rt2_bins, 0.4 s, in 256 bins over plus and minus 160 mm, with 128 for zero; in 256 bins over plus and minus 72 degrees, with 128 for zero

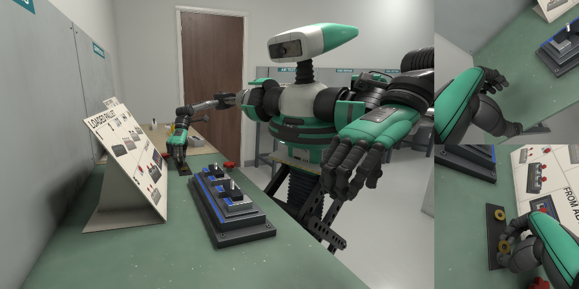R 417 -310 22, 0 1 -100, 76 65 0, 19, tips 15 30 124, 24 64 125, 6 64 125, -10 40 65, -21 39 58. L 439 345 171, 0 0 -100, -94 35 0, 72, tips 15 -3 125, 21 -90 125, 4 -91 126, -13 -91 122, -28 -92 108. Base. Camera 825 486 335, -58 -77 -26, -80 60 0

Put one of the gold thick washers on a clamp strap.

0 130 150 169 129 128 118 245 128 127 128 128 128 128 128 127 128 128 128 126 128 128 127 128 128 128 128 128 128 64 128 128 128 128 128 128 128 128 128 128 128 128 128 128 128 128 128 128
